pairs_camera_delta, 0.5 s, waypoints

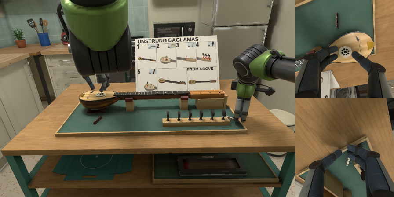R 342 64 691, 5 90 43, -46 40 -79, 13, tips 0 -15 145, 12 14 146, -12 14 146. L -206 -48 767, 5 90 44, -92 -13 37, 34, tips 0 26 145, 12 -25 146, -12 -25 147. Base. Camera 1289, -5 -90 -44

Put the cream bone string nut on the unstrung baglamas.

R: position x=-14 y=-6 z=+9 grip=+1 thumb thumb_x=+0 thumb_y=+0 thumb_z=+0 index index_x=+0 index_y=+0 index_z=+0 middle middle_x=+0 middle_y=+0 middle_z=+0 | L: position x=+0 y=+0 z=+0 grip=-1 thumb thumb_x=+0 thumb_y=+0 thumb_z=+0 index index_x=+0 index_y=+0 index_z=+0 middle middle_x=+0 middle_y=+0 middle_z=+0 | base forward=+0 left=+0 turn_left=+0.0
